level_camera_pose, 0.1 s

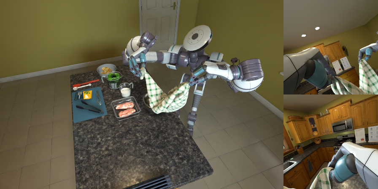R -27 583 866, 19 65 -73, -89 -21 -41, 0, tips 20 49 153, 30 62 155, 6 60 153. L 220 513 689, -70 70 11, 71 69 14, 0, tips 18 -48 153, 31 -64 155, 6 -58 152. Camera 1156, -2 65 76, 100 3 0
R493646467519565427411479459000t500500500i500500500m500500500 L555628422430570511571569514000t500500500i500500500m500500500

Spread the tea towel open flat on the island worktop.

R493634467516570431415474454000t507537482i499474487m500490495 L554642422437575517577563509000t507464483i496528487m500506497
